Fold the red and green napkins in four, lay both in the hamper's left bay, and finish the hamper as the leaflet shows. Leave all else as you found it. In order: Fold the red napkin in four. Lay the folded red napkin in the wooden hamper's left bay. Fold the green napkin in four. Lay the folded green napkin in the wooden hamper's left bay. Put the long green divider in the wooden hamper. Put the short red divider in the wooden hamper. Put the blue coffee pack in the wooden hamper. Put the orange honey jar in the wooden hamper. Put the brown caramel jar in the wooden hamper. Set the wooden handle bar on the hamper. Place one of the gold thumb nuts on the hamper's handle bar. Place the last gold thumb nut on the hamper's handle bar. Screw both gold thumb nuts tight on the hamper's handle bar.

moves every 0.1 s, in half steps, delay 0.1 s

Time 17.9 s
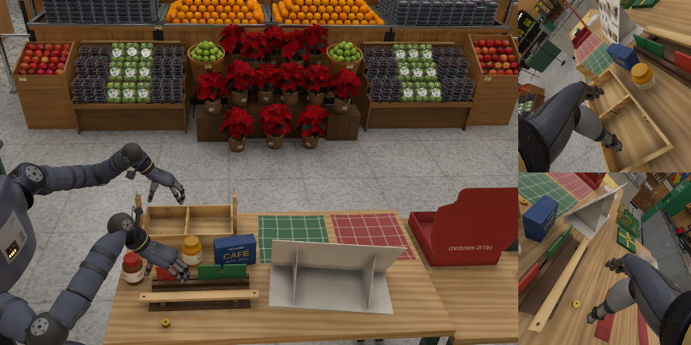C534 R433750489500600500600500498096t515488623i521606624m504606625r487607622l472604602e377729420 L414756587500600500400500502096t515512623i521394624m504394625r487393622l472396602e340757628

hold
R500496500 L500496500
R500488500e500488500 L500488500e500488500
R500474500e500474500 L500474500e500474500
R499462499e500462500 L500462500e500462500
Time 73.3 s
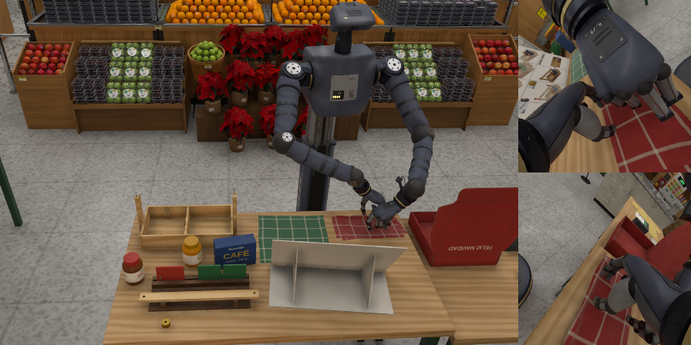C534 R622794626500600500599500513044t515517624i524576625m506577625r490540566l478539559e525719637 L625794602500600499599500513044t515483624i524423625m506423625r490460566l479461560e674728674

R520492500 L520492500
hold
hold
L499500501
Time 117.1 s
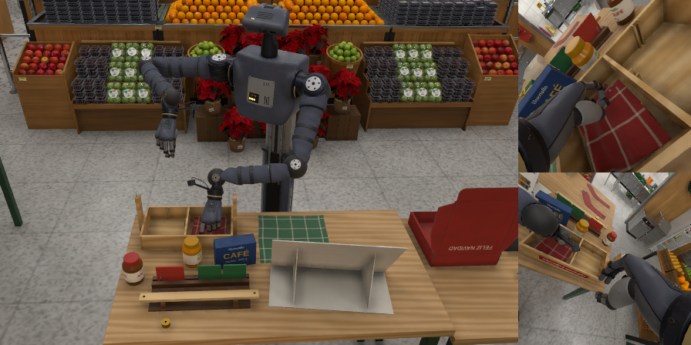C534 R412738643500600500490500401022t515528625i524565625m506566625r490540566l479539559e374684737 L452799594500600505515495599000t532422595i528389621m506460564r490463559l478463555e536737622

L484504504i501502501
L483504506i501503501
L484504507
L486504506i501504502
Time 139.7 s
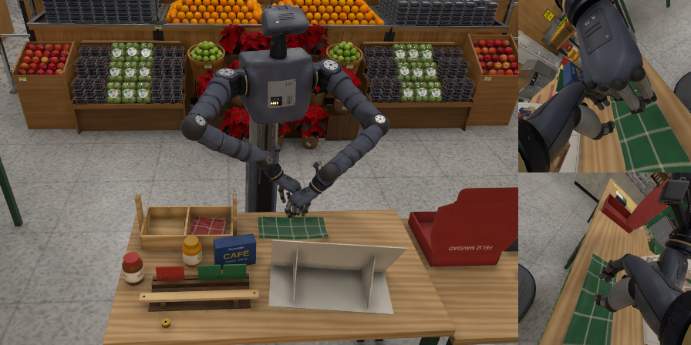C534 R534777620501600499600499492030t515524624i524569626m507569625r490540566l479539560e444686605 L540778598499600499599501517031t515476624i523430625m506430625r490459566l479461559e617708654

R508498500501484501500 L493498490501516499500
hold
L497500500
hold
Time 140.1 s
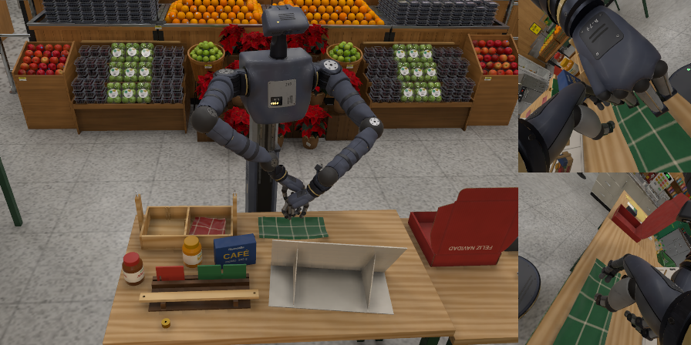C534 R536777620500600500600500505030t515524624i524569626m507569625r490540566l479539560e452679603 L538778596500600500600500504031t515476624i523430625m506430625r490459566l479461559e612709651

hold
R500516500t500493500i500507500m500507500 L500516500t500507500i500493500m500493500
R500536500 L499534501
R499560501 L497556503
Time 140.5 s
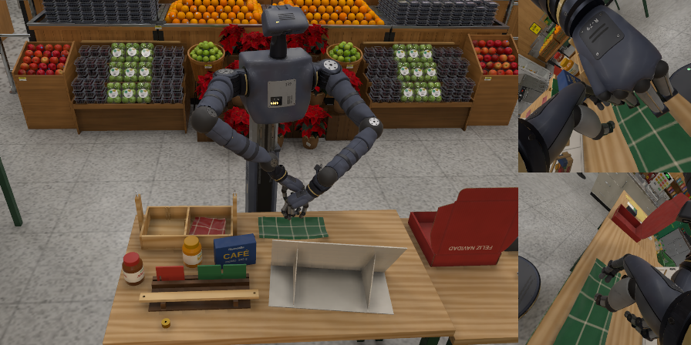C534 R536778620500600500600500504033t515523624i524570626m507571626r490540566l479539560e452680603 L537779596500600500600500504033t515477624i523429625m506429625r490459566l479461559e611709651

R499576501t500498500 L497568503t500502500
R497576503 L497570503e476534507
R497562503500500500500 L499562501e476528504
R499544501 L499548501e480522506
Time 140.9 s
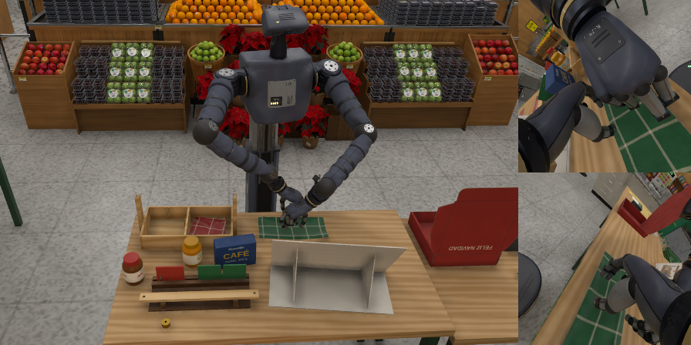C534 R536793620500600500600500504044t515517624i524576626m507576626r490540566l479539560e452693604 L537792597500600500600500504044t515483624i524423625m506423625r490459566l479461559e607717652

R499530501 L499532501e486516503
R499520501 L499518499
R499516501 L499514499
hold
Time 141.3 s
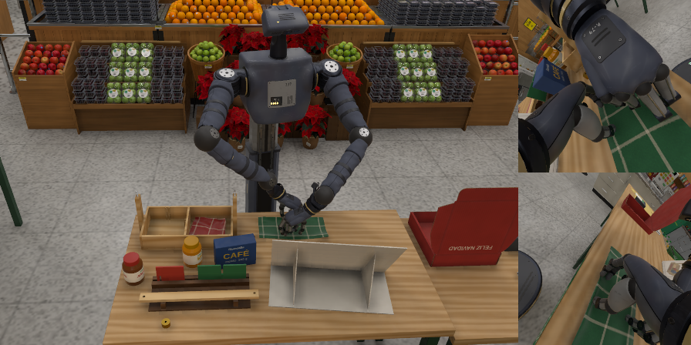C534 R536800620500600500600500504044t515517624i524576626m507576625r490540566l479539560e453699605 L537800597500600500600500504044t515483624i524423625m506423625r490459566l479461559e603720653

hold
Lm501500501
hold
Rt500505500i500495500m500496500 Lt500495500i500503500m500503501
Rm500495500 Lm500504500
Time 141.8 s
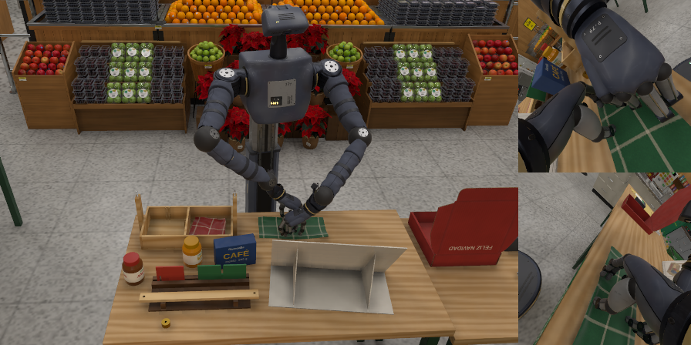C534 R536800620500600500600500504044t515517624i524576626m506576625r490540566l479539560e453700605 L536800596500600500600500504044t515483624i524423625m506424625r490459566l479461559e602721653

Rt500505500i500494500 Li500504500m500504500
R499508499t500505500i500494500m500495500 L503506500500500500500t500496500i500503500m500505500
R497508497i500494500m500495500 Lt500496500i500503500
Rt501505500i500494500m500495500 L501504501i500503500m500504500
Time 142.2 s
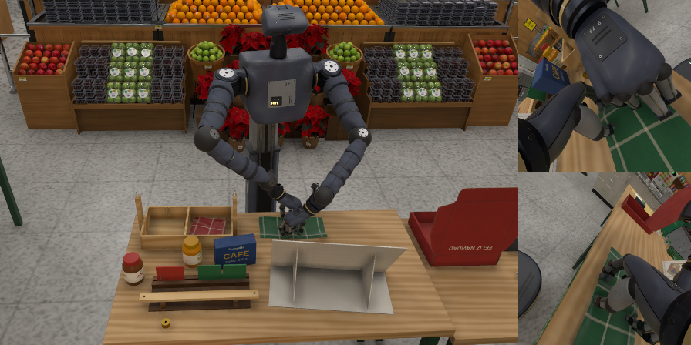C534 R536800620500600500600500504034t514521624i524570626m506570625r490540566l479539560e453700605 L536800596500600499600500504035t515479624i523428625m506430625r490459566l479461559e602721653

R497508497t501505500i500494500m500495500 L501504501t500496500i500503500m500504500
Rt500505500i500494500m500495500 Lt501496500i500503500m500504500
R497508497t500505500i500494500m500495500 L501504501t501496500i500503500m500504500
R497508497t500506500i500494500m500495500 Lt500495500i500503500m500504500
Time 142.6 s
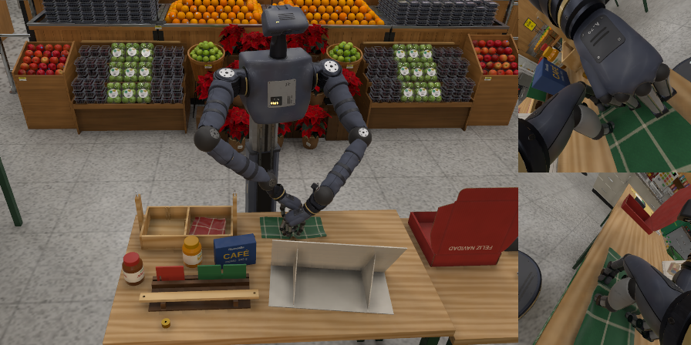C534 R536800620500600500600500504025t515524625i524564626m506564625r490540566l479539560e453700605 L536800597500600499600500504029t515476624i523431625m506434625r490459566l479461559e603721653

Rt500506500i500494500m500495500 L501504501i500503501m500504501
R497508497t500506500i500493500m500495500 Lt500495500i500503501m500504501
Rt500506500i500493500m500495500 Lt501495500i500504500m500505500
Rt500507499i499493499m500495500 Lt501495500i500506500m500505500
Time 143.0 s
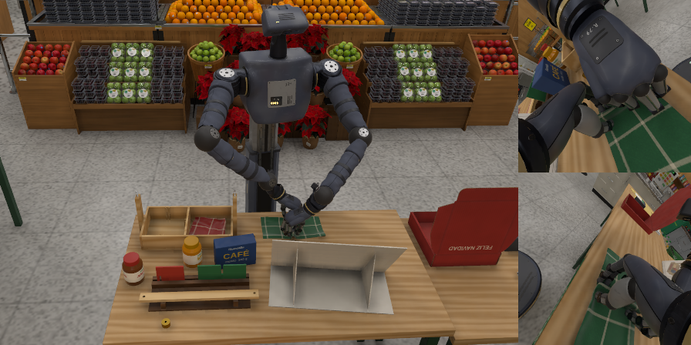C534 R536800620500600500600500504014t515528625i524557626m506558625r490540566l479539560e453699605 L536800597500600499600500504021t514472624i523435626m506438625r490459566l479461559e603721653

Rt500507500i499493499m500495500 Lt500495500i500506500m500505500
Rt500507500i500494499m500495500 Lt500495500i500505500m500505500
R497506497t500506500i500496499m500495500 L501502501t500495500i500506500m500505500
Rt500501499m500495500 Lt500495500i500506500m500505500
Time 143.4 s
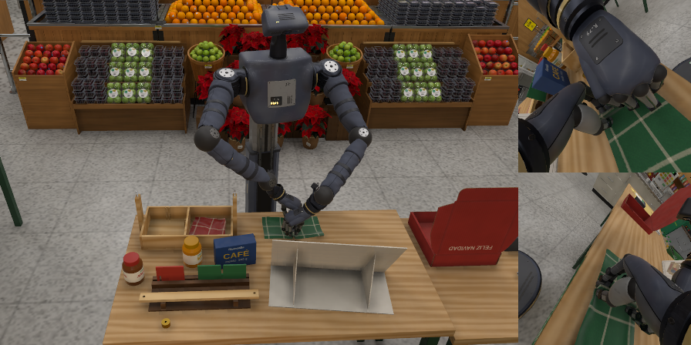C534 R536800620500600500600500504002t515533625i524549625m507552625r490540566l479539560e453699605 L536800597500600499600500504009t515467625i523441626m506444625r490459566l479461559e603721653

R500504497t500507498i499497499m500498499 L501500499t500495500i500505500m500505500
R500496500t501514496i498495498m499496497r500500498l500501498 L503494497t500494500i500506500m500505500
R500482500t502519494i497493497m499495496r500500497l500500497 L504484496t500493499i500506499m500506499
R501466501t502519494i497492497m499494497l501500497 L503468497t500491499i500507498
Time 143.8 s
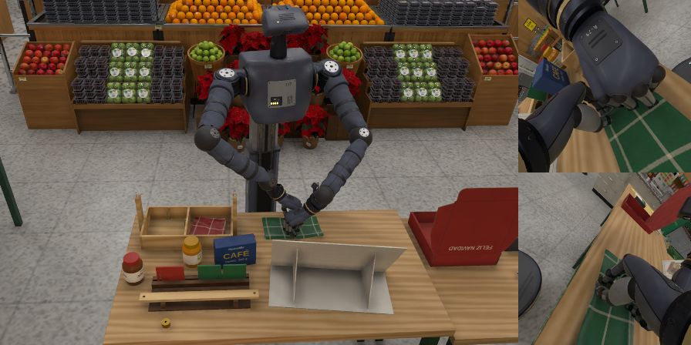C534 R536799620500600500600500504000t514535625i524548625m506550625r490540565l479539559e453698605 L537799597500600500600500504001t515464626i524447626m507449627r490459566l479461559e604720653

R500452503r500500497l501500497 L501450499t500492498i499504499m499504498
R497436503r500500497 L501434499t501486495i498505498m499507496r500500499l500500499
R499422501m499493496l500500498e499424490 L501424499t502480493i497508497m498510495r500500497l501500497e527458493
R501414501r500500497l500500498 L500416500t502479493e528450491
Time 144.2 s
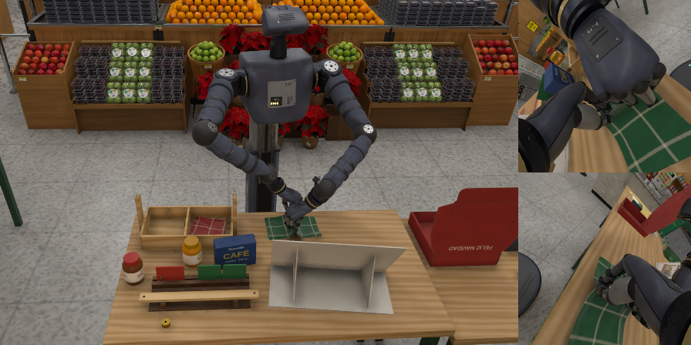C534 R535790620500600500600500504000t514536625i524548625m506551625r490540562l479539556e451691604 L537790596500600500600500504000t515463626i524449626m507449627r490459565l478461559e608716652

R503412503l500500498 L501412501r500500497l501499497e528446491
R501410501r500501497l500501498 L503412500i497509497m499510495r500500497l501499497
R500414500r500501497l500501498 L503416500
R501428501 L500430500t501481493r500500497l500500498
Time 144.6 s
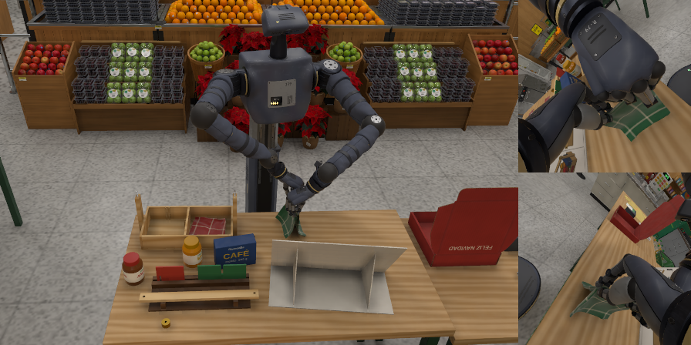C534 R536771620500600500600500504000t514537625i524548625m505550625r490540559l479540553e452672603 L537772596500600499600500504000t516462626i525449626m505449627r490459562l479460555e614705651

R500448503r499501498l500501499 L499448499l500500498
R499472501l500501499 L499472499r500499497l500500498
R500492500r499501499 Ll500499498
Rr500502499l500501499
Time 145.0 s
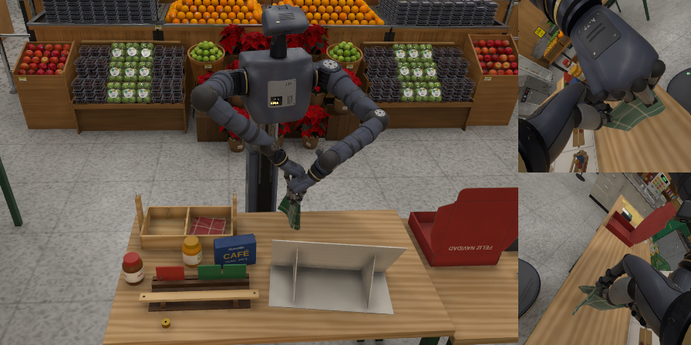C534 R536759620500600500600500504000t513537625i524548625m505551625r490541557l478541552e452659605 L537760597500600500600500504000t515462626i524450626m505450627r490459558l479460553e616700650

Lr499499498
Ll500499499
Lr499499499
Lr500499499
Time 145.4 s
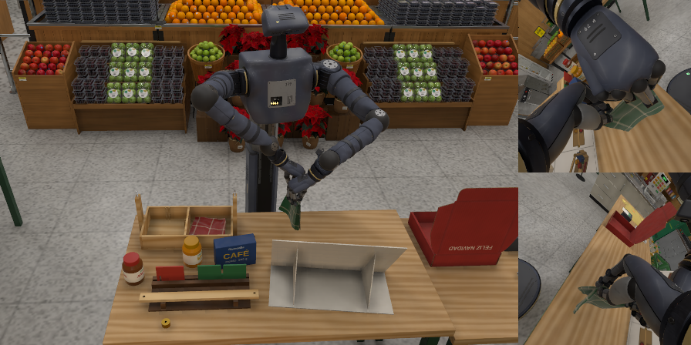C534 R536759620500600500600500504000t513537625i524548625m505551625r490543556l478542551e453659605 L537760597500600500600500504000t515462626i524450626m505450627r490458556l479459551e616700650

hold
hold
hold
hold
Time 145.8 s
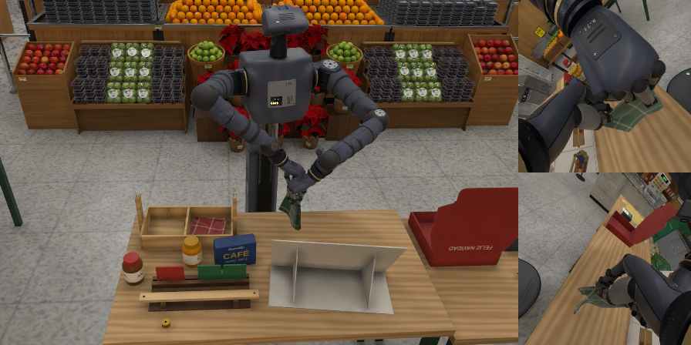C534 R536759620500600500600500504000t513537625i524548625m505551625r490543556l478542551e453659605 L537760597500600500600500504000t515462626i524450626m505450627r490457556l478458551e616700650

hold
hold
hold
hold
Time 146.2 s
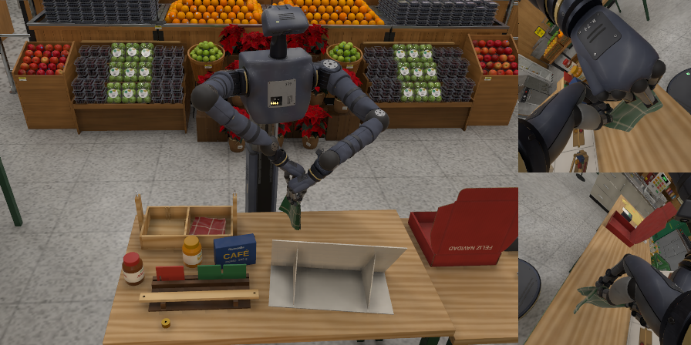C534 R536759620500600500600500504000t513537625i524548625m505551625r490543556l478542551e453659605 L537760597500600500600500504000t515462626i524450626m505450627r490457556l478458551e616700650

hold
hold
Re490512499
Re475528497
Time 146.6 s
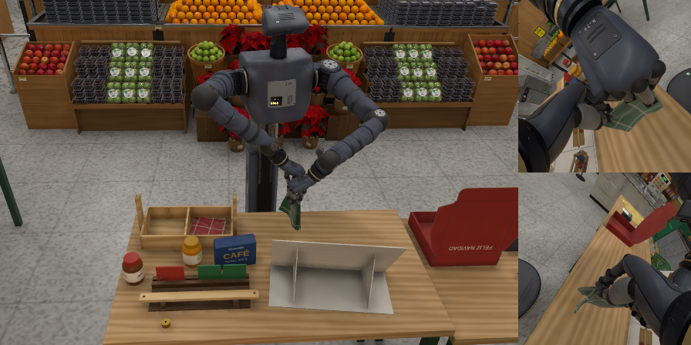C534 R536759620500600500600500504000t513537625i524548625m505551625r490543556l478542551e453659605 L537760597500600500600500504000t515462626i524450626m505450627r490457556l478458551e616700650

Re463544497
Re462550499
Re459560502
Re459564504
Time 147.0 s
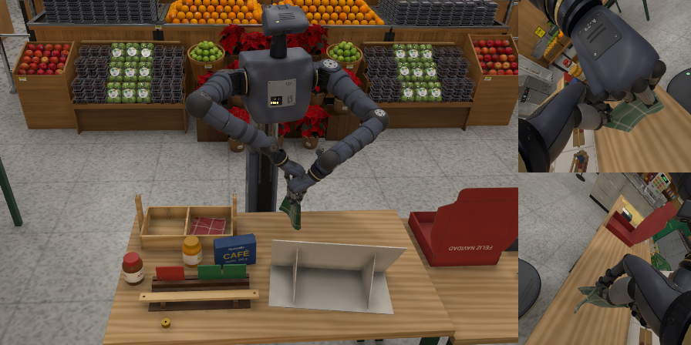C534 R536759620500600500600500504000t513537625i524548625m505551625r490543556l478542551e447667605 L537760597500600500600500504000t515462626i524450626m505450627r490457556l478458551e616700650

Re462568507
Re465568510
Re470570513
Re473570516
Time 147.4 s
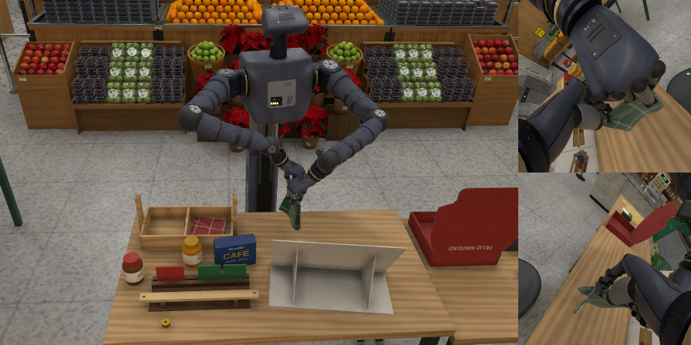C534 R536759620500600500600500504000t513537625i524548625m505551625r490543556l478542551e439681606 L537760597500600500600500504000t515462626i524450626m505450627r490457556l478458551e616700650

Re476572519
Re482574521
Re486570523
Re489570526
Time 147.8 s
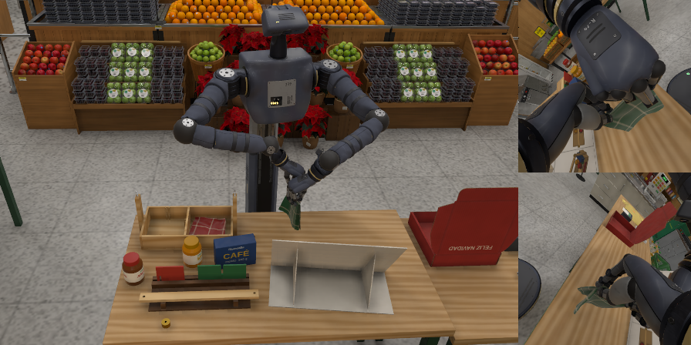C534 R536759620500600500600500504000t513537625i524548625m505551625r490543556l478542551e433699611 L537760597500600500600500504000t515462626i524450626m505450627r490457556l478458551e616700650

Re493568527
R499498499e496558524 L500498497
R496492487500494500500e496528513 L503490486500494500500
R491484472500486500500 L504480470500486500500
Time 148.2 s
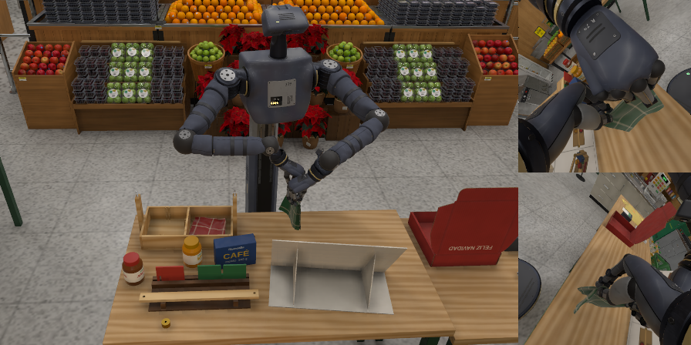C534 R536759620500600500600500504000t513537625i524548625m505551625r490543556l478542551e432709615 L537760596500600500600500504000t515462626i524450626m505450627r490457556l478458551e616700650

R488474452499476501500 L504472453500476500500e491476489
R485468438499472501500 L504466442500472500500e486474486
R483464432500470500500 L507462436500470500500e484472485
R483462432500468500500 L507462436500468500500e483470483
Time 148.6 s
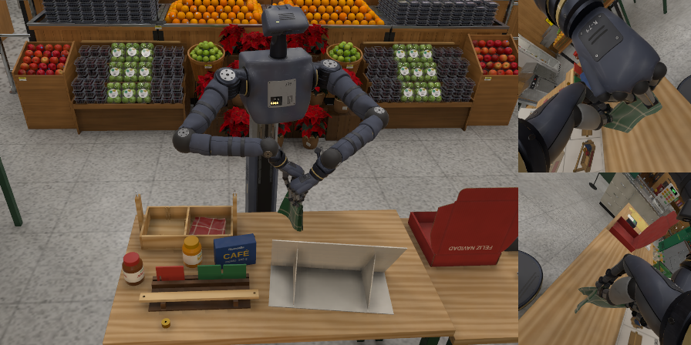C534 R533754610499600499598501520000t513537625i524548625m505551625r490543556l478542551e432706614 L538755588500600500598500520000t515462626i524450626m505450627r490457556l478458551e614696648

R483462432500468500500 L507462439500468500500
R483460432500470500500 L505460441499470499500
R481462431500470500500 L504462442499470499500
R480464432500468500500 L505462443499468501500
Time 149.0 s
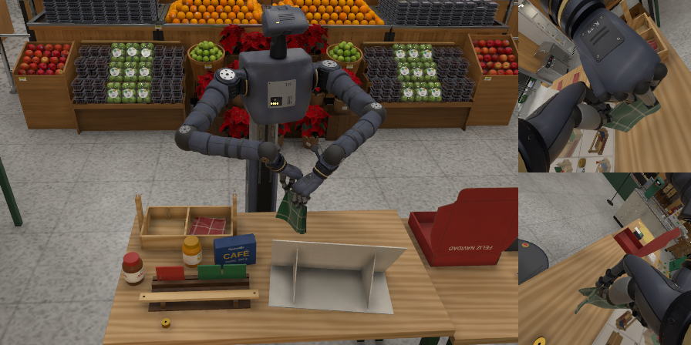C534 R529746595500600500591500541000t513537625i524548625m505551625r490543556l478542551e435702611 L539747574500600500591500541000t515462626i524450626m505450627r490457556l478458551e609690644

R481462431500468500500 L505462443499468501500
R484464434499470501500 L505464446499470499500
R487468445499476501500 L507472456499476499500
R490478462501484501500 L505480469500484500500
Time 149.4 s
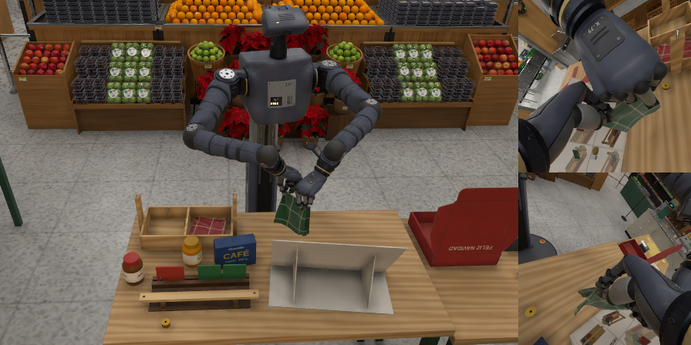C534 R525737579501600500578500563000t514537625i524548625m505551625r490543556l478542551e446697606 L540738561500600500578500563000t515462626i524450626m505450627r490457556l478458551e602684641

R496490482501492501500 L503490483500492500500
R499496496499498501500
R499500501
hold
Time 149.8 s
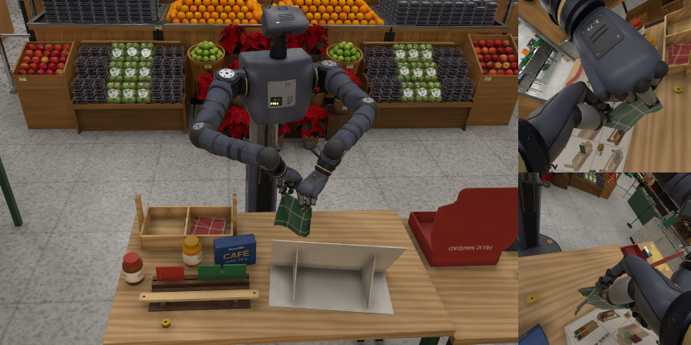C534 R525735575501600501574499567000t513537625i524548625m505551625r490543556l478542551e449695605 L541736558500600500574500567000t515462626i524450626m505450627r490457556l478458551e601683640

hold
hold
hold
hold
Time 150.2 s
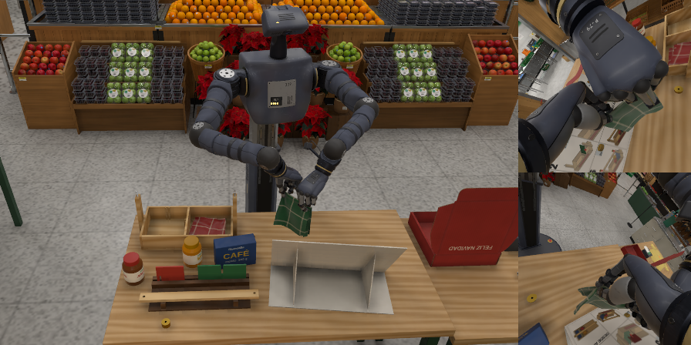C534 R525735575500600500574500567000t513537625i524548625m505551625r490543556l478542551e449695605 L541736558500600500574500567000t515462626i524450626m505450627r490457556l478458551e601683640

B500500497
B500500489
B500500476
R494502500 L497500500 B500500464
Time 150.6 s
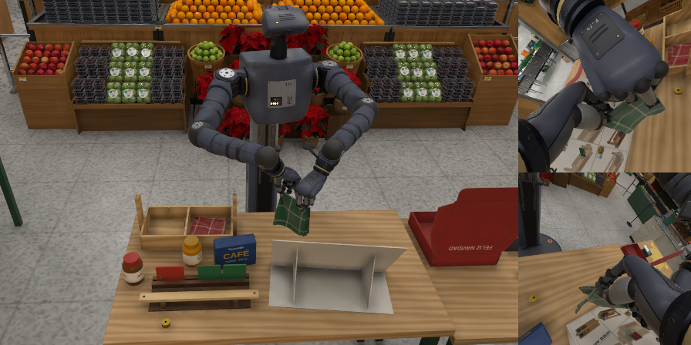C534 R522735575500600500575500566000t513537625i524548625m505551625r490543556l478542551e448695606 L538736557499600500575500566000t515462626i524450626m505450627r490457556l478458551e600683639

R492502500 B500500453
R490502501 B500500444
B500500436
L499500501 B500500430
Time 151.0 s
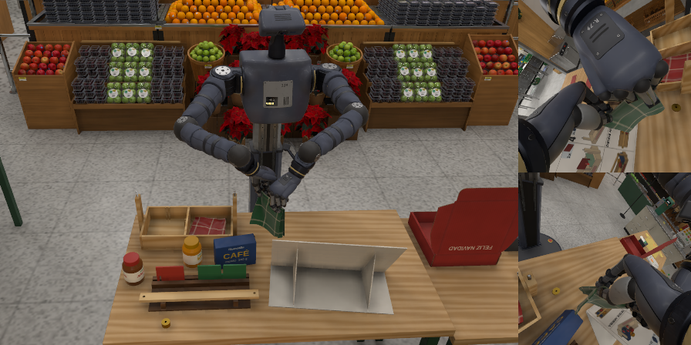C534 R500735575500600500584500554000t513537625i524547625m505551625r490543556l478542551e433695615 L513736555500600500584500554000t515462626i524450626m505450627r490457556l478458551e588683628

B500500425
B500500422
B500500421
B500500422
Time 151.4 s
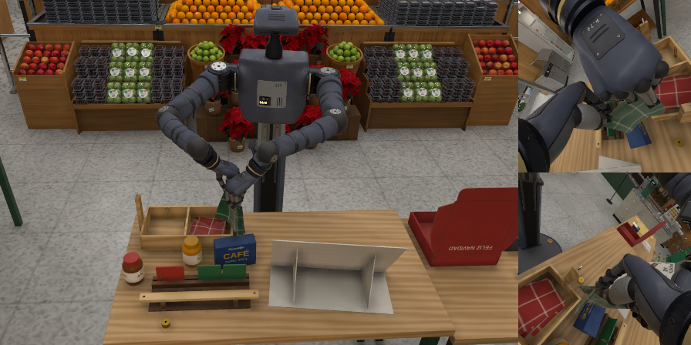C534 R469735582500600500594500534000t513537625i524547625m505551625r490543556l478542551e413695636 L477736560500600500594500534000t515462626i524450626m505450627r490457556l478458551e567683614

R499502504 B500500424
B500500429
B500500436
B500500444
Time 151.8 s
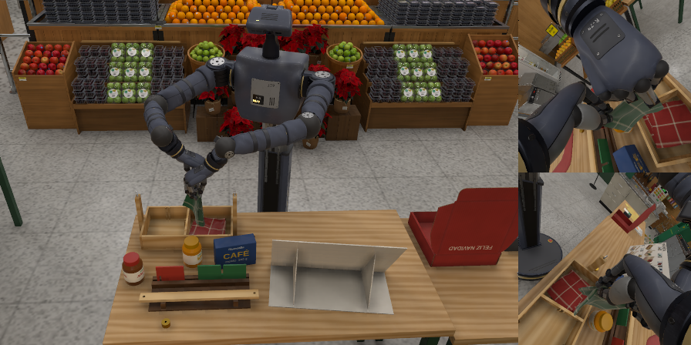C534 R440735595501600500599499513000t513537625i524547625m505551625r490543556l478542551e397695660 L443736572500600500599500512000t515462626i524450626m505450627r490457556l478458551e542683605

R504502501 B500500454
B500500464
L507502499 B500500475
R504502499 B500500487
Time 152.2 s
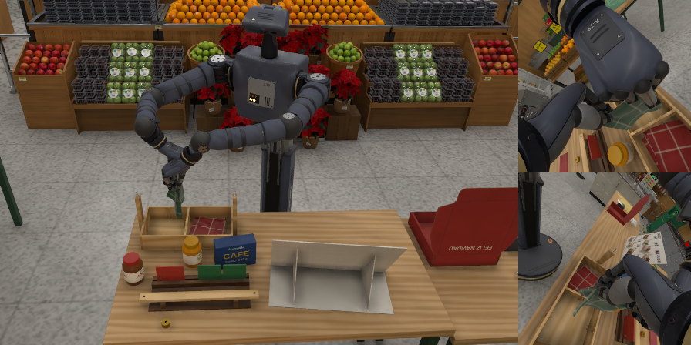C534 R425735606501600500600499500000t513537625i524547625m505551625r490543556l478542551e390695678 L425736582500600500600500500000t515462626i524450626m505450627r490457556l478458551e526683602

L507500496
hold
hold
hold
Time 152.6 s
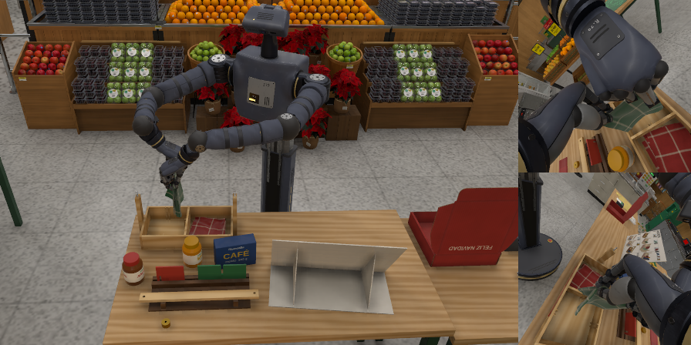C534 R424735607500600500600500498000t513537625i524547625m505551625r490543556l478542551e389695680 L424736583500600500600500498000t516462626i524450626m505450627r490457556l478458551e524683602

hold
R499500501500500500500 L499500501500500500500
hold
hold
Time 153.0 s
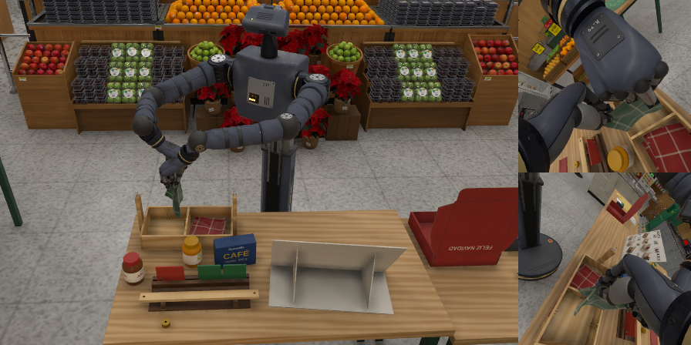C534 R424735607501600500600499499000t513537625i524547625m505551625r490543556l478542551e389695680 L423736583500600500600500499000t515462626i524450626m505450627r490457556l478458551e524683602

L503500500
hold
hold
hold
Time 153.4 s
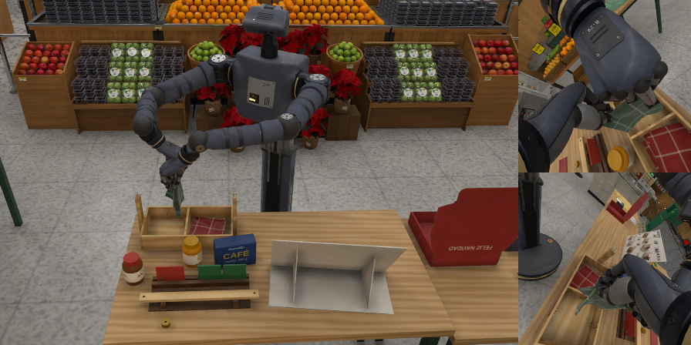C534 R424735606500600500600500498000t513537625i524547625m505551625r490543556l478542551e389695680 L424736583500600500600500498000t515462626i524450626m505450627r490457556l478458551e524683602

hold
hold
R496520504500498500500 L497520503500498500500
R489546509500494500500 L494542506499494499500
R483574511500492500500 L492568509499492499500
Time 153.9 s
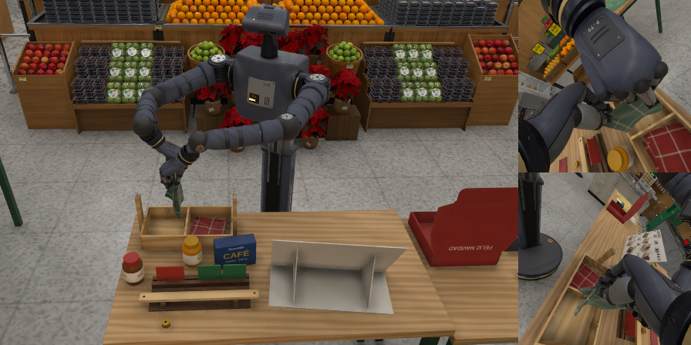C534 R424737607500600500600500499000t513537625i524547625m505551625r490543556l478542551e389696680 L423737583500600500600500499000t515462626i524450626m505450627r490457556l478458551e524684602

R482588513500490500500 L489584509499490501500
R490588510 L493586507
R499580504e509528503 L501578504500498500500e493536510
R513574501500500500500 L513572501e497530506
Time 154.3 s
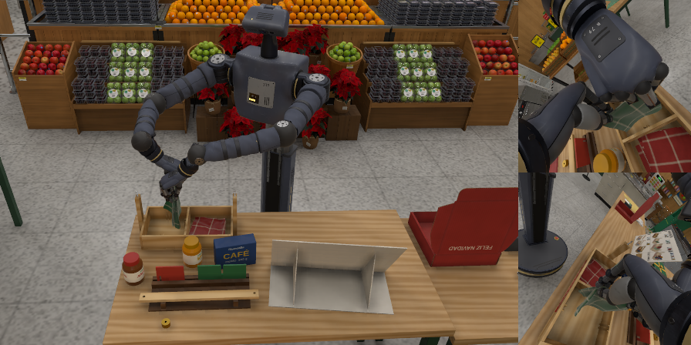C534 R420753609501600500600499505000t513537625i524547625m505551625r490543556l478542551e391704682 L421753585500600500600500505000t515462626i524450626m505450627r490457556l478458551e522692604

R525570503500500497500 L523566503500500497500
R545558505500500492500 L545558503500500492500
R562546505500500489500 L565548502500500486500
R575540504500500483500 L576542505500500483500
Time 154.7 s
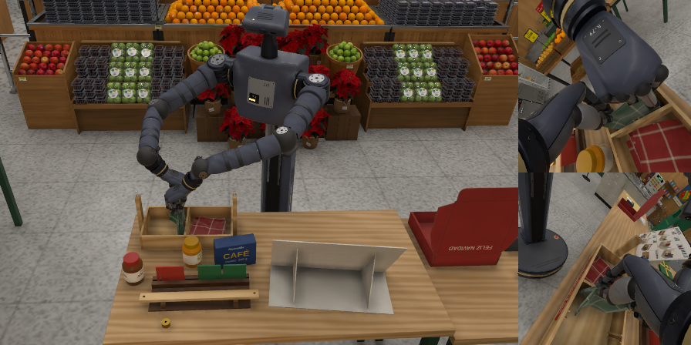C534 R425768609503600500600496505000t513537625i524547625m505551625r490543556l478542551e394710681 L427768586503600500600497505000t515462626i524450626m505450627r490457556l478458551e523698604

R578538504500500480500 L579540505501500482500
R574540502501500476500 L574540502501500476500
R568542502501500473500 L566544501501500473500
R562546502501500473500 L561546501501500473500e501502499
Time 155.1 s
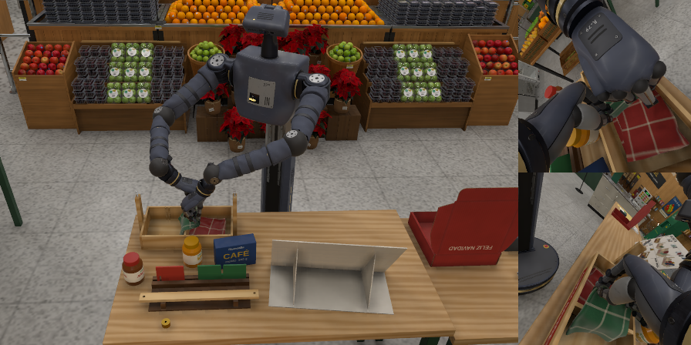C534 R442776610517599501598483505000t513537625i524547625m505551625r490543556l478542551e400719681 L443777587517599501598483505000t515462626i524450626m505450627r490457556l478458551e532699601

R559548502500500475500 L559548500501500473500e501502501
R558546504501502476500 L554542500501500476500
R554544505501502479500 L551542503501500479500
R545542505500500483500 L542540503500500483500
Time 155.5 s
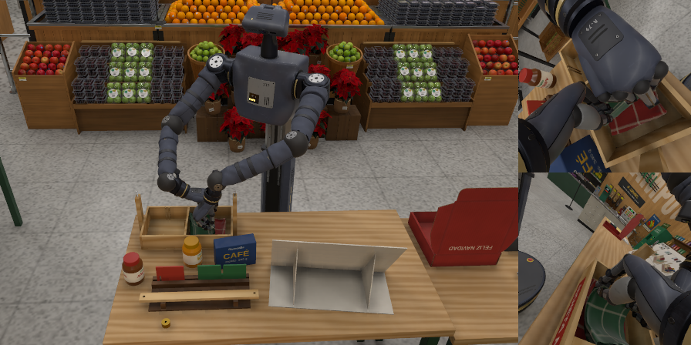C534 R455786611535593502593464505000t513537625i524547625m505551625r490543556l478542551e408727679 L456786587535594502593465505000t515462626i524450626m505450627r490457556l478458551e533700601

R534538505500500489500 L534536503500500489500
R521528504500500494500 L521524501501500493500
R513516501 L511512500
L506504500
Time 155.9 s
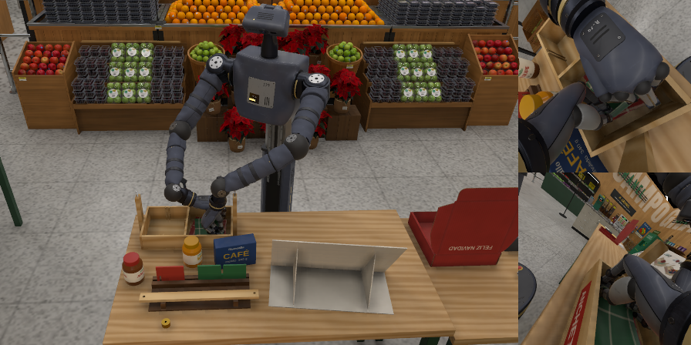C534 R463793611544590502590456505000t513537624i524547625m505551625r490543556l478542551e416732678 L464794588544590502590456505000t516462626i524450626m505450627r490457556l478458551e533703602

hold
hold
hold
Rt504514495i498495498m500494497r500500501l500500501 Lt501483494i498506498m501507496r500500501l500500501
Rt503505498i500505501m501502499r500499502l501499503 Lt500494497i500495501m501498498r500502503l501501503
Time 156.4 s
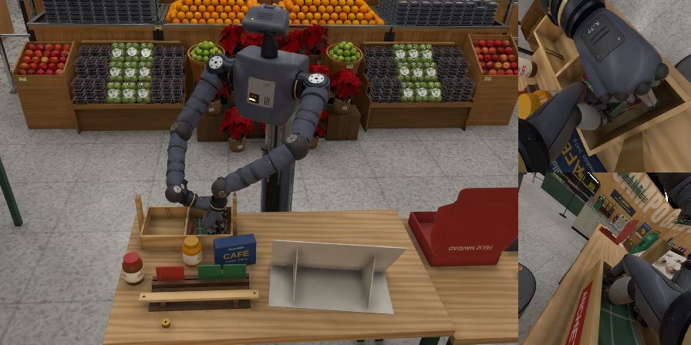C534 R463794611544590502590456505000t513537624i524547625m505551625r490543556l478542551e416733677 L465794588544590502590456505000t515462626i524450626m505450627r490457556l478458550e533703602

Rt502495500i500514502m501511500r500498505l501498506 Lt500505498i500489500m502488498r500502506l501502507
Rt502491500i500516500m500514500r500497508l501498507 Lt499510499i500486500m501486499r500502509l500502505
Rt501488500i500519500m500513500r500498507 Lt499512500i500485499m501486500l500501505
Rt500493500i499508499m500506500l500499504 Lt499508500i500492499m500493500l499501503
